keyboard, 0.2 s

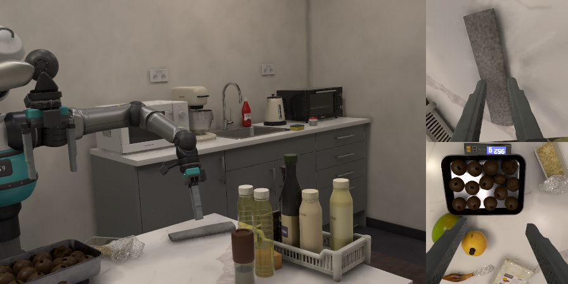R -365 196 990, 0 100 0, 79 0 61, 80. L -65 419 1301, 13 93 -33, -22 35 91, 28. Camera 470, -1 15 99, 100 5 0

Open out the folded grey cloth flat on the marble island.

L> f19 s3 k2 q5 j1
